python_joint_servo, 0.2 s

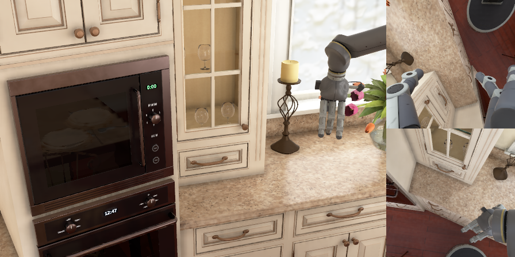R joints 37 3 12 111 -31 68 -132, 465 -248 1309, 6 -22 -97, -5 97 -22, 125, tips 0 -77 176, 30 125 157, 0 71 178, -30 125 157. Torso joints 930. Camera 536 1446 1972, 23 -89 -39, -97 -25 -2
arm.servo_j([0.653, 0.044, 0.208, 1.943, -0.539, 1.192, -2.301])
arm.gripper.move(0.125)
arm.move_thumb(0.000, -0.077, 0.176)
arm.move_index(0.030, 0.125, 0.157)
arm.move_middle(0.000, 0.071, 0.178)
arm.move_ring(-0.030, 0.125, 0.157)
torso.move(0.930)

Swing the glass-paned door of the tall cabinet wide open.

arm.servo_j([0.592, 0.076, 0.236, 1.980, -0.691, 1.035, -2.076])
arm.gripper.move(0.108)
arm.move_thumb(0.000, -0.070, 0.176)
arm.move_middle(0.000, 0.059, 0.178)
